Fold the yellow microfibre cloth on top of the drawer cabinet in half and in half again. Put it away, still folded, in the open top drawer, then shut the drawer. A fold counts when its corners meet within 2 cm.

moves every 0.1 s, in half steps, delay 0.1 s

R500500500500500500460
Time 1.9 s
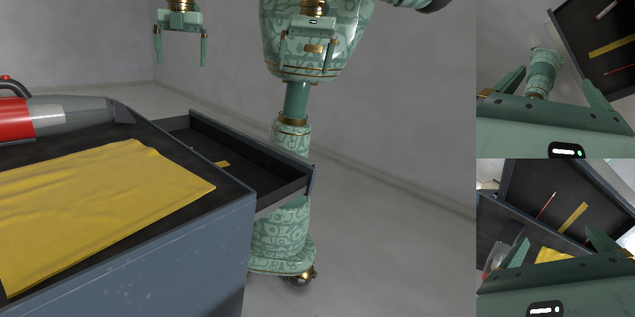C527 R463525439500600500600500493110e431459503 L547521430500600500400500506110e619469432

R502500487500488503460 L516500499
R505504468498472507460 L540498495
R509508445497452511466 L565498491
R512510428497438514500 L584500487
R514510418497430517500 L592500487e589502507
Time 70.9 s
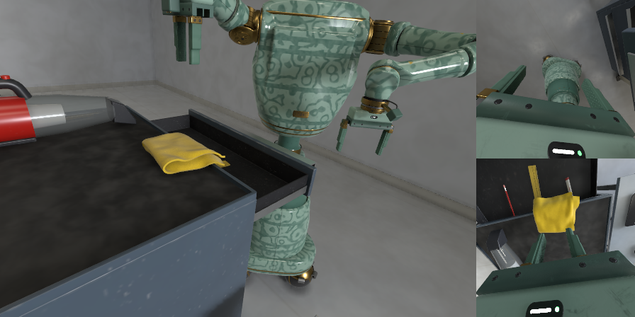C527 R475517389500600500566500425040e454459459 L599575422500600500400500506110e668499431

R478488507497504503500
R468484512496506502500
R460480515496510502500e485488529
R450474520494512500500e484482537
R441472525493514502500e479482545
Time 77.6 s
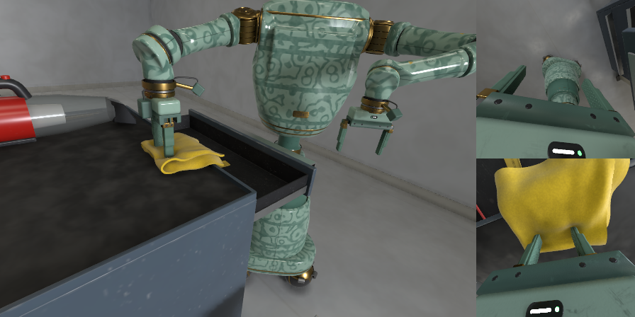C527 R462568384500600500559500419058e448514456 L599575422500600500400500506110e668499431

R496504483500472500500
R496502483500472503500
R496502483500472503500
R496502483500472500500
R496504483500472500500
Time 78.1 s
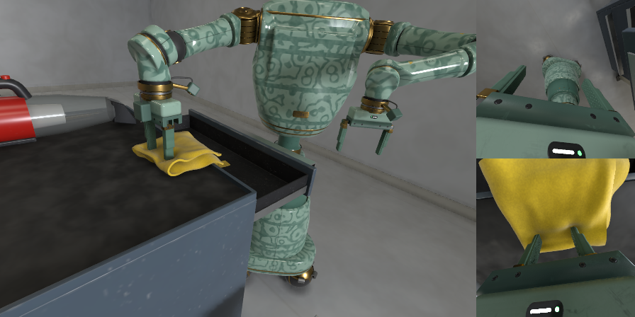C527 R461568380500600500576500435058e452514452 L599575422500600500400500506110e668499431

R495504485499472502500
R495502485499472502500
R495502482500472500500
R493502483500472500500
R495502485499472502500
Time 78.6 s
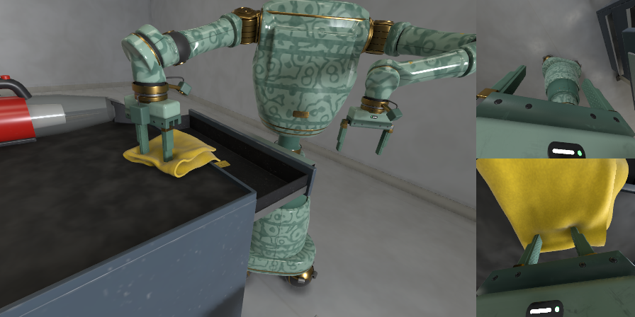C527 R460568376500600500590500457058e456514449 L599575422500600500400500506110e668499431

R495502488499476502500
R496502489500482500500
R497502492500490500500
hold
hold
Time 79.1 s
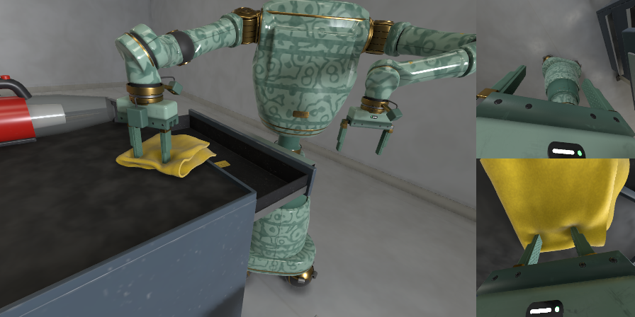C527 R459568373500600500596500474058e459514446 L599575422500600500400500506110e668499431

hold
R500486500499500502495
R502468501
R509456508500500500495
R520454520
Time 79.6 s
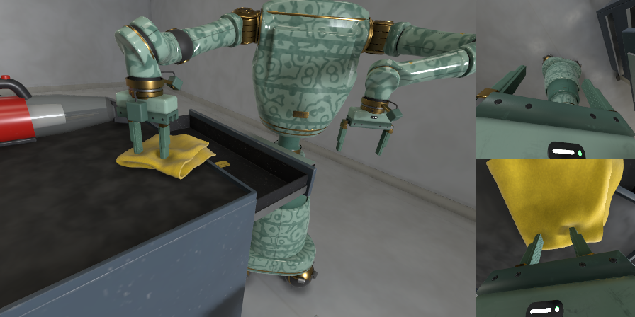C527 R459563373500600500597500474048e458513446 L599575422500600500400500506110e668499431

R536464534500502500495
R553478549
R563488558501502498495
R568492559501504498500
R560494553
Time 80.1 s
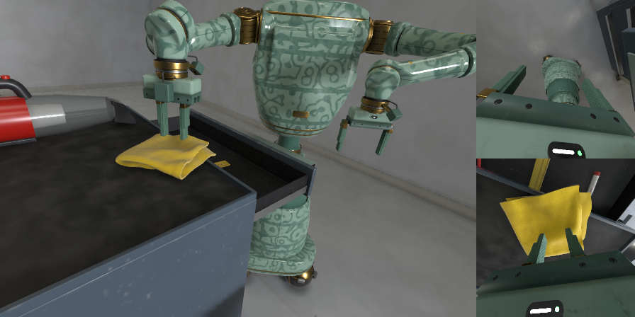C527 R471557384500600499596500472038e451511453 L599575422500600500400500506110e668499431

R547496544
R526498525
hold
R502500501503502500497
hold
